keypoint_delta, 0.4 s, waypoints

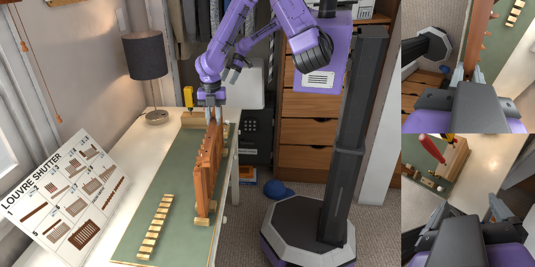R 108 544 1509, -50 81 -32, -43 10 90, 94. L 7 467 884, 0 100 0, -99 0 14, 24. Base. Camera 746, -4 50 86, 100 9 0

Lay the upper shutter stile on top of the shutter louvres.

R500500500 L502503500524499499478499504 B500500500
